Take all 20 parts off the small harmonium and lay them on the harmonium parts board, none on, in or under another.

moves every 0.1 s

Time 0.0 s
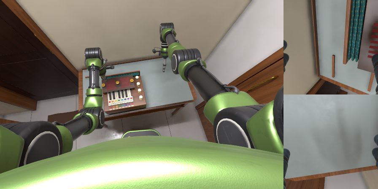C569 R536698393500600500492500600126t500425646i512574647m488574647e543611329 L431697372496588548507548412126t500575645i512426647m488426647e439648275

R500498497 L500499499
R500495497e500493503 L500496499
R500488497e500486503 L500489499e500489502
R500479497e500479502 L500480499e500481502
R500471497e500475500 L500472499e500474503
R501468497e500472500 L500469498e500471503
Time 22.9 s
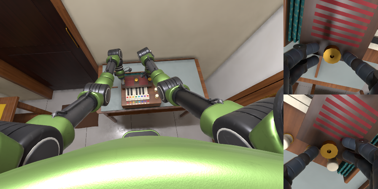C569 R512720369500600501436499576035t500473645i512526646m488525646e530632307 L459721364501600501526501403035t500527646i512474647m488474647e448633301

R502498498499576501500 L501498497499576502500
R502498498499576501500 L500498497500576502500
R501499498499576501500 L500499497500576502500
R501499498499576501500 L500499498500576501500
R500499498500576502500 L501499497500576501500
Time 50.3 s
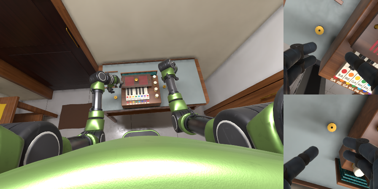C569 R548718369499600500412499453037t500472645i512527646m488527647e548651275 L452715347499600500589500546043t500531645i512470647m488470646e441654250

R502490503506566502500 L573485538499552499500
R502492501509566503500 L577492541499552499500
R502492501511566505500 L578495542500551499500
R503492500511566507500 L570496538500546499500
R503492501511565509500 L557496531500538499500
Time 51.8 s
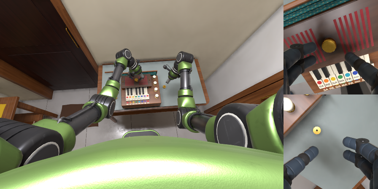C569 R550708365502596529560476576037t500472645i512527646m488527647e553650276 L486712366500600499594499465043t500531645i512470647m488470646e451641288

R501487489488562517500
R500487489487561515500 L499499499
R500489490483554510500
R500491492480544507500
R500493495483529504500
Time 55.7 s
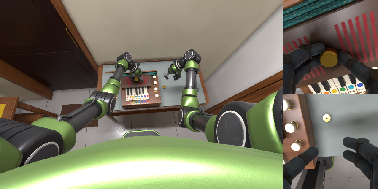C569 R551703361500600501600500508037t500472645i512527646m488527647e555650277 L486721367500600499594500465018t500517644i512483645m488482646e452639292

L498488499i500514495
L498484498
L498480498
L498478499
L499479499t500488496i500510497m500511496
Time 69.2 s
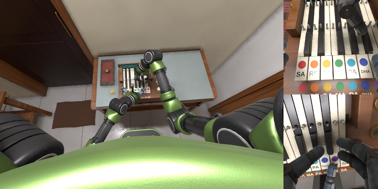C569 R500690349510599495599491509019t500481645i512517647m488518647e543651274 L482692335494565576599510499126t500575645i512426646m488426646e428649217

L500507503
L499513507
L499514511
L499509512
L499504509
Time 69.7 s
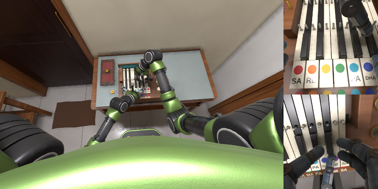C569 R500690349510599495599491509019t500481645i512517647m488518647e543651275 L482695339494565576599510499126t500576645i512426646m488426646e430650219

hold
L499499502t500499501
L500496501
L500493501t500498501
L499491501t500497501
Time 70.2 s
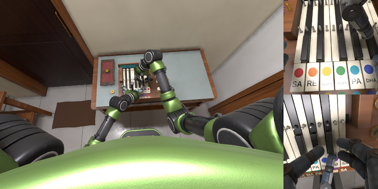C569 R500690349510599495599491509019t500481645i512517647m488518647e542651275 L482695339495565576599510498126t500577645i512426646m488426646e430650219

L499491501
hold
Lt500497502
hold
L500499501t500497502
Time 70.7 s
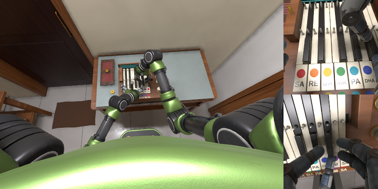C569 R500690349510599495599491509019t500481645i512517647m488518647e543651275 L482693339495565576599510498126t500576646i512426646m488426646e431650219

hold
R500501499 Lt500496501
R501507501 L500498501
R501513503 L500497502
R501516503 L500496502
R501514501
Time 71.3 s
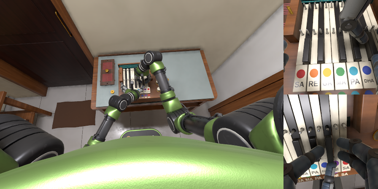C569 R500693350510599495599491509019t500481645i512517647m488518647e542651275 L482693339495565576599510498126t500575645i512426646m488426646e431650220

R500510500
R500507499
hold
hold
Rt500497501
Rt500496501 Lt500498501
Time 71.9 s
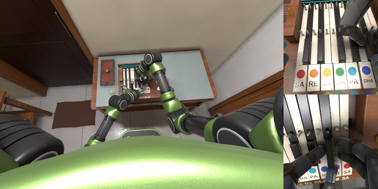C569 R500696350509599495599491509016t500484644i512517647m488518647e543651275 L482692340495565576599510498126t500575645i512426646m488426646e431650220

hold
Rt500495502
Rt500496502i500496500m500496500
R499501499t500497501i500495500m500495500
R498502499i500495500m500495500
Ri500495500m500495500
Rt500502500i500498499m500498499
Rt500510496i500492496m500492496
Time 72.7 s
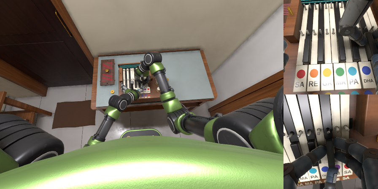C569 R499696350509599495599491509009t500485644i512512647m488512647e542651275 L482692340495565576599510498126t500575646i512426646m488426646e430650220

Rt500520490i500484492m500484492
Rt500524487i500480490m500480490 Lt500498501
R500500498t500522488 L500499501
R500499497504500501500i500479490 L501498497
R501499496507500501500 L501498493
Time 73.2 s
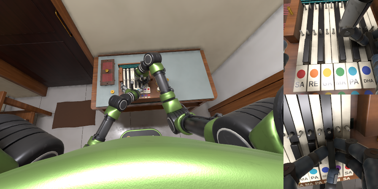C569 R499696350510599496599491508005t500489643i512511646m488511645e543651274 L482692339495565576599510498126t500575646i512426646m488426646e430650219

R501495495509499501500 L496497489
R500489495508500501500 L490496486
R500480497 L484498486t500500499
R500473499 L481501489t500501499
R500472499499500500500 L484503497t500502499
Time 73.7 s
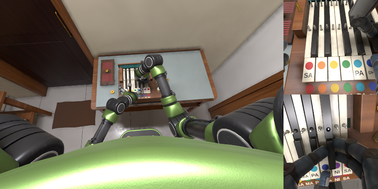C569 R499693349508600505599491508005t500489643i512511646m488511645e544652269 L479692335494565576599510499126t500573646i512426646m488426646e429649214

R500474498 L490504502
R500481499 L495503503
R500490499499500499500
hold
L500500500
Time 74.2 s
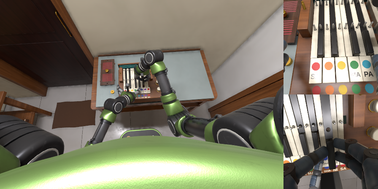C569 R499685349509600503599491508005t500489643i512511646m488511645e543651272 L475693336494565576599510499126t500575645i512426646m488426646e430649213

hold
hold
R510496506500502500500t500520490i500481490m500482492
R521493514500505501500t500518491i500482491m500483493
R535491526499508501500t500517492i500483492m500484493
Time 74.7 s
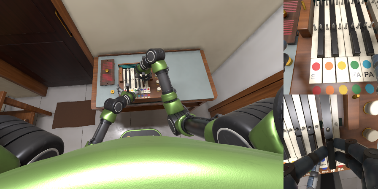C569 R503684352509600502599491505005t500488643i512511646m488511646e544651273 L475693336494565576599510499126t500575645i512426646m488426646e430649214

R545492535499510500500m500485493
R551494541500511500500t500516493i500484492
R553496542500511500500m500485494
R554499542500512500500t500515493m500486494
R554501543500512499500
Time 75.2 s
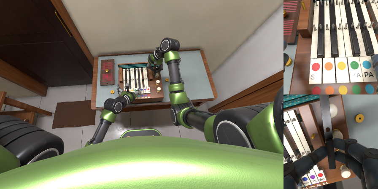C569 R519682365508600500599492493005t500488643i512511646m488511646e546649282 L475693336494565576599510499126t500575645i512426646m488426646e430649213

R555502543500512499500
R555504543500511499500i500485493
R552513540500511500500
R546525536500509500500
R537541528500507500500
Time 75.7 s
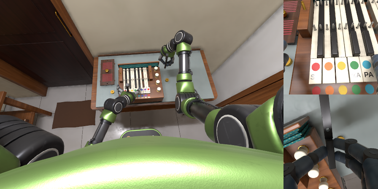C569 R541688383508600498597491477006t500488643i512511646m488511646e552644294 L475693336494565576599510499126t500575645i512426646m488426646e430648213

R527553521
R517564512501502499500
R510567507
R505563502
R502553500
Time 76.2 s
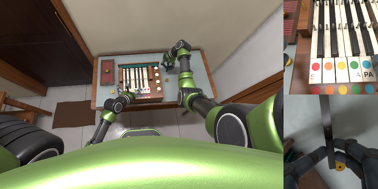C569 R547711388509600497596491474006t500488643i512511646m488511646e554641299 L475693336494565576599510499126t500575645i512426646m488426646e430648213

R501538499
R501525498
hold
hold
hold
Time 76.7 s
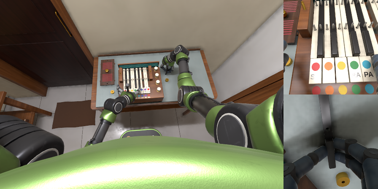C569 R548719388509600498596491474006t500488643i512511646m488511646e554640301 L475693336494565576599510499126t500575645i512426646m488426646e430648213

R500501499
hold
hold
Rt500511495i500489495m500490495
Rt500504499i500496499m500496499
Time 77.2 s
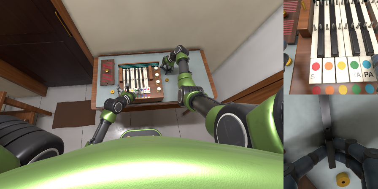C569 R548719388509600498596491474006t500488643i512511645m488511646e555640301 L475693336494565576599510499126t500575645i512426646m488426646e430649213

Rt500499500i500501500m500501500
Rt500498500i500502500m500502500
Rt500498500i500502500m500503500
Ri500502500
Rt500499500
R500497499
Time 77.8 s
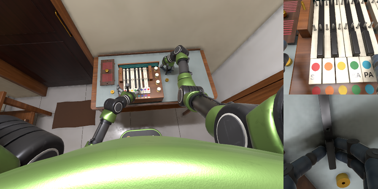C569 R548720388509600498596491474012t500485643i512514646m488514646e554640301 L475693336494565576599510499126t500575645i512426646m488426646e430648213

R500495499i500503500m500502500
R500489499t500498501m500503500
R501481499i500503500
R501466499t500497502i500502501
R500451499
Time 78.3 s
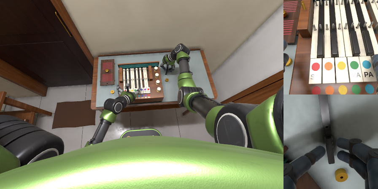C569 R548715388509600498596491474017t500483645i512517646m488517646e554640300 L475693336494565576599510499126t500575645i512426646m488426646e430648213

R497438497
R491431494500499500500
R479435485499496500500
R466446476498494500500
R452465466497491500500
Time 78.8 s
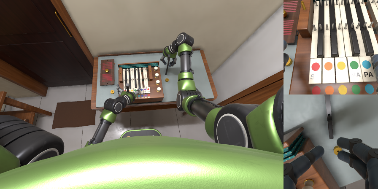C569 R543692385509600499597491477019t500481646i512518647m488518646e553643296 L475693336494565576599510499126t500575645i512426646m488426646e430648213

R443480461497490500500 L500500499
R438491457497489501500 L499505500
R437496455497488501500 L499509502
R437497454497488501500 L499509505
R436498453497488500500 L500506508
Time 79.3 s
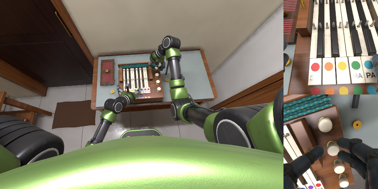C569 R521686369509600497599491492019t500481646i512518647m488518646e546647286 L475695337494565576599510499126t500575645i512426646m488426646e431649214

R436499453498488500500
R436501454498489501500 L501500504
R442507459498490501500 L501498502
R451511466498492501500 L501496502500499501500
R467512477498494501500 L501492502t500499501
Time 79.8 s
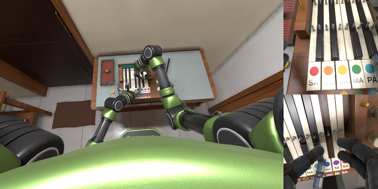C569 R497688353510599495599490506019t500481646i512518647m488518646e541649279 L475695339495565576599510499126t500576645i512426646m488426646e432649216

R482510487 L501490502
R493506494 L500491502t500498501
L500493501
L500496501t500497501
hold
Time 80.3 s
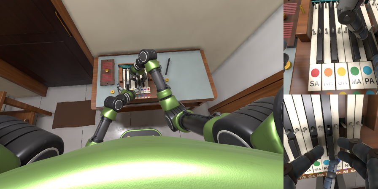C569 R492690350509599494599491509019t500481646i512518647m488518646e540650277 L475693339494565576599511498126t500577645i512426646m488426646e432649216

Lt500496501
Lt500496502
R501500499
R502505499
R503510498
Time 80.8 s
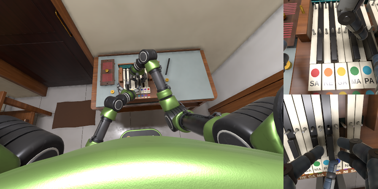C569 R493691350509599495599491509019t500481646i512518647m488518646e540650277 L476693339494565576599511498126t500576645i512426646m488426646e432649216

R503513498
R502513499
R501510499 Lt500496501
R501507499
hold
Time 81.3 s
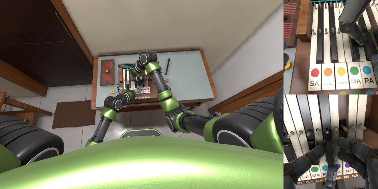C569 R493695350509599495599491509018t500483645i512518647m488518646e540650277 L475693339494565576599511498126t500575645i512426646m488426646e432649216

Rt500498501 Lt500496502
Rt500497501
hold
Rt500496501
hold
Rt500498501i500495500m500497501
R498501499t500499501m500496501 Lt500497501
R497502498t500499500i500494500m500495500
